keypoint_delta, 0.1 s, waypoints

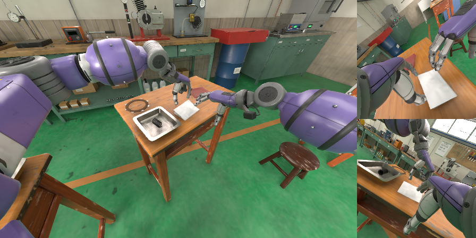R 115 311 388, -33 92 22, -64 -39 67, 96, tips 15 -12 123, 21 104 125, 4 106 126, -13 106 122. L 15 292 469, 2 100 1, -70 2 -71, 38, tips 17 -11 124, 21 -84 125, 6 -44 74, -10 -41 66. Head 25 42. Camera 1098, 0 66 75, 100 0 0

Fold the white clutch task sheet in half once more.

R507494493496498503502502497t500499500i500502499m500500500r500500500 L500500500497500497503500504t500500500i500500500m500500499r500501499 E501500
